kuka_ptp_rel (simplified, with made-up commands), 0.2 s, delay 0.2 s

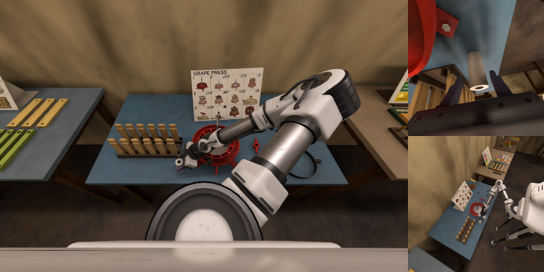R joints 50 111 -136 134 -70 7 137, 541 120 823, 0 61 -79, -100 0 0, 60. Torso joints 684. Base. Head 0 54. Camera 243 0 1466, 58 0 -81, 0 -100 0

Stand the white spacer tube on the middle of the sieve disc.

PTP_REL {A1 0.17, A2 -0.04, A3 0.09, A4 0.00, A5 0.01, A6 0.16, A7 -0.11}
GRIP(21.6)
